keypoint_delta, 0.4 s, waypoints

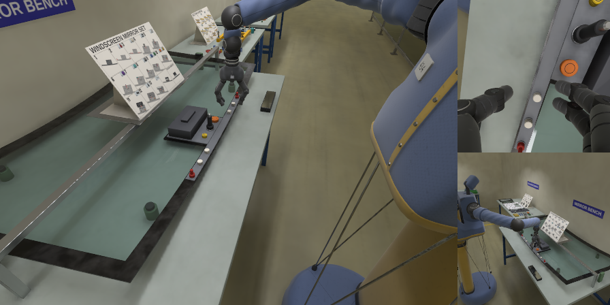R 14 567 1094, 0 100 0, -100 0 5, 65, tips 0 -45 176, 15 43 178, -15 42 178. Base. Camera 701, 0 63 78, 100 0 0

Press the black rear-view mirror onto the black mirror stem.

R615532619503501490496500512t500500500m500501500 B500500500
